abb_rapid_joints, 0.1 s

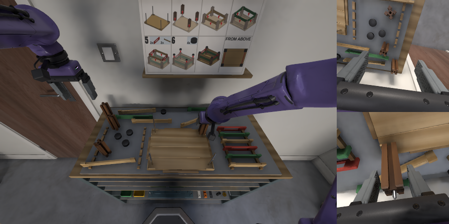R joints 155 2 11 120 -40 -17 54, 518 -191 99, 42 -1 -91, 2 100 0, 56. L joints 166 -2 -14 90 32 -91 13, 493 325 305, 0 0 -100, 0 100 0, 94. Torso joints 755. Base. Camera 131 -1 591, 69 -1 -72, -1 -100 0
T_ROB_R: MoveAbsJ [155.4,2.1,10.9,120.4,-40.4,-17.0,54.3], vmax, fine, tool0;
T_ROB_R: g_MoveTo 55.5;
T_ROB_L: MoveAbsJ [165.7,-1.5,-13.8,90.0,32.0,-91.2,12.9], vmax, fine, tool0;
T_ROB_L: g_MoveTo 94.0;
Set_torso [754.5];
Set_base [0.0,0.0,0.0];

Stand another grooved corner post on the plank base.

T_ROB_R: MoveAbsJ [161.0,5.0,12.5,123.3,-38.1,-21.7,53.9], vmax, fine, tool0;
T_ROB_L: MoveAbsJ [165.8,-1.5,-13.8,90.2,32.0,-91.1,12.8], vmax, fine, tool0;
